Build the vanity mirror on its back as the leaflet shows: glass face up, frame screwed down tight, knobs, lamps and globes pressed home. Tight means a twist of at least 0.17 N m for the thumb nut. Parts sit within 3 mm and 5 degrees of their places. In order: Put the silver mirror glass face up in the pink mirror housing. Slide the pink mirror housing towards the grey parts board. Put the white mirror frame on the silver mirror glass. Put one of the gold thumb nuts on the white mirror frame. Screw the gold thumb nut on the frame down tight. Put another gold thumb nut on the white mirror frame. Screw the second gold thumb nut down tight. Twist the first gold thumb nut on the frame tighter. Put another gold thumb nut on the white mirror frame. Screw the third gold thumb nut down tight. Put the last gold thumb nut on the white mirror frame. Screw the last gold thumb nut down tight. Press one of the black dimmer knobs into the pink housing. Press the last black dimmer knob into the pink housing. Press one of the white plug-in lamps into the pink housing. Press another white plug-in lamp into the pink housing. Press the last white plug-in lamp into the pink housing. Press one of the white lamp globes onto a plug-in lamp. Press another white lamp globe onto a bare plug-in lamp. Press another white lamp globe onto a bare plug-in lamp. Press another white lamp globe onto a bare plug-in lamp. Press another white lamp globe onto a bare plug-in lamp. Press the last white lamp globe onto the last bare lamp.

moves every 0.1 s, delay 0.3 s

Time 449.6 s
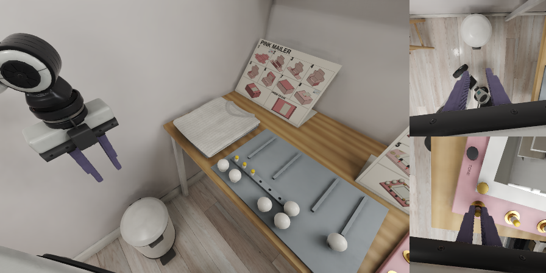C547 R654637194499600500579500562013e615512165 L440593308499600500571500571035e372532278

R501505500
R501506500
hold
hold
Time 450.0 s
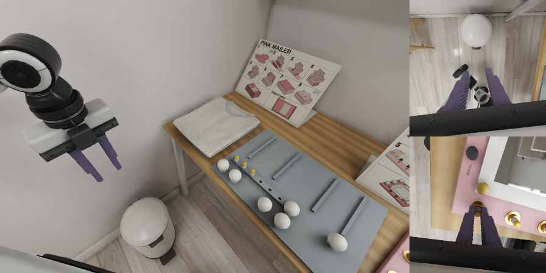C547 R655637194499600500579500562013e616513165 L440593308500600500571500571035e372532278

R501505500
R501504500
R501503500
R500502500
hold
hold
R501500500
R501499500
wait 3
R500499500
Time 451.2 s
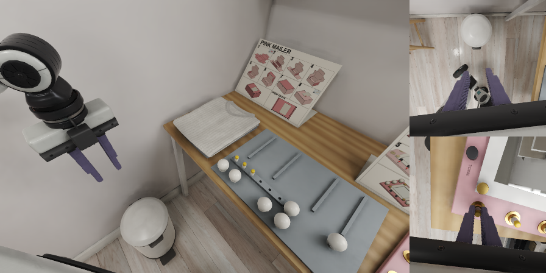C547 R654637194499600500579500562013e615513165 L440593308499600500571500571035e372532278

hold
hold
R500498500500500500517
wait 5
R500498500
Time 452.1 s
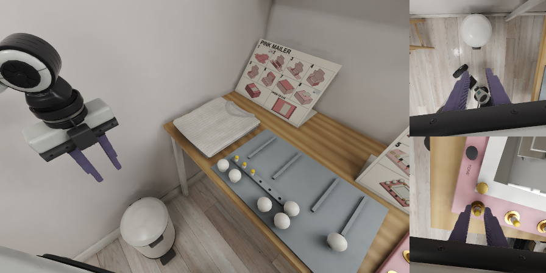C547 R654637194500600501579500562030e615512165 L440593308500600500571500571035e372532278

R500492500
R499484501
R496478504
R489480513
R478488527e497491502
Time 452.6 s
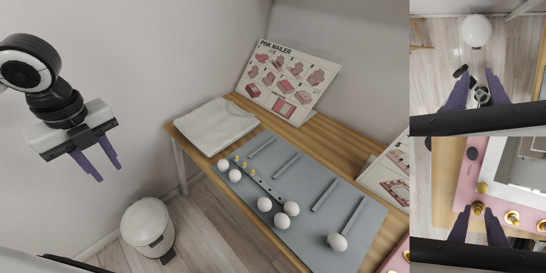C547 R654635194499600500579500562030e614511164 L440593308499600500571500571035e372532278

R471495536
R469498540
R468500540
R467501540
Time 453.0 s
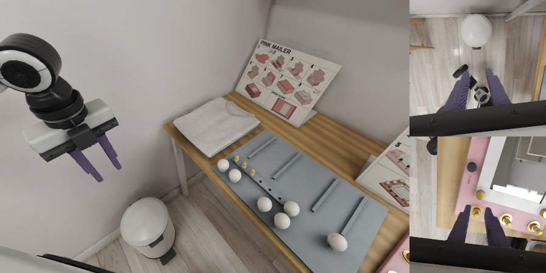C547 R649627201500600500579500562030e611506164 L440593308499600500571500571035e372532278

R467500539
R468500538e513514512
R467500538e515520512
R467501540
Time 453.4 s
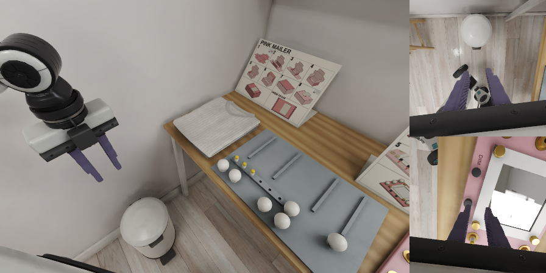C547 R635627218500600500579500562030e615505170 L440593308499600500571500571035e372532278

R468501540
R468501539
R468500538
R468500538
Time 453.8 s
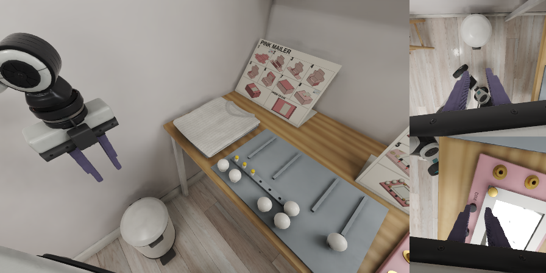C547 R621627236500600500579500562030e622513176 L440593308499600500571500571035e372532278

R469500539
R469500539
R468500539
R468500539
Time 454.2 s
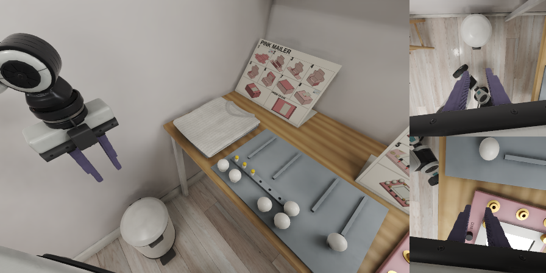C547 R607627253500600500579500562030e630530188 L440593308499600500571500571035e372532278

R468500539
R468500539e488533550
R468501539
R468500540
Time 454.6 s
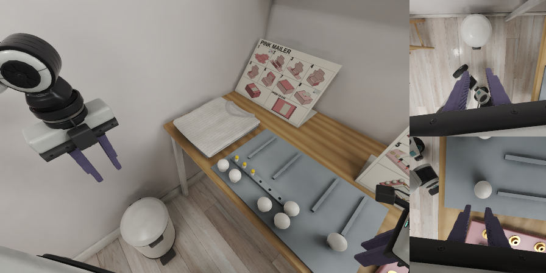C547 R591627273499600500579500562030e631556212 L440593308499600500571500571035e372532278

R468500539
R468500539
R468500539
R468500539
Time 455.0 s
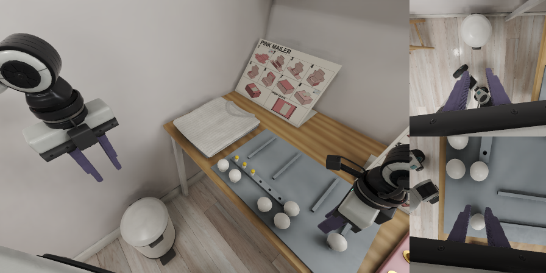C547 R577627291499600500579501562030e622566234 L440593308499600500571500571035e372532278

R468500539
R468500539
R468500538
R468500539
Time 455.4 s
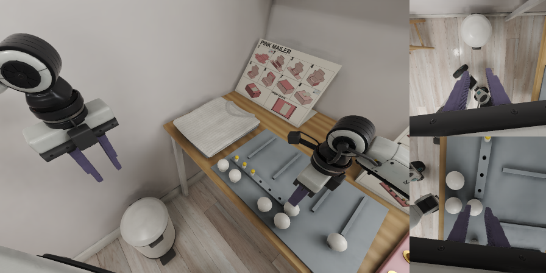C547 R565627306499600500579501562030e613570249 L440593308499600500571500571035e372532278

R470502537
R473504533
R481507524
R492510512
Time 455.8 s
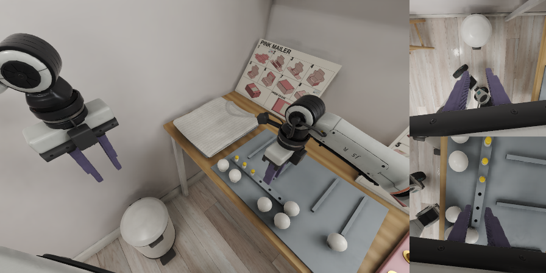C547 R551627324500600499579501561030e597569265 L440593308499600500571500571035e372532278

R499508504
R501504500
hold
hold
